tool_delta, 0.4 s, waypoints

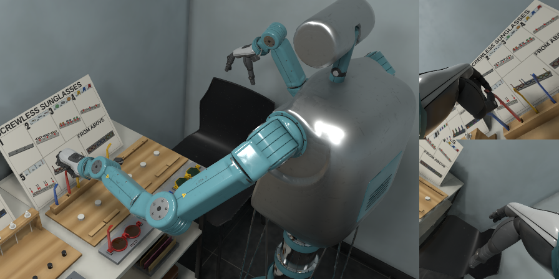R 172 956 1481, 0 100 0, -72 0 69, 96, tips 15 -12 123, 21 106 124, 4 106 125. L -381 1100 1104, -41 87 27, 75 49 -45, 0, tips 18 -35 106, 19 -54 108, 7 -44 64. Base. Camera 1264, 4 65 76, 100 -7 0

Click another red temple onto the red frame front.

L511549475500500501501t501496499i501503498m500499499 B500500500
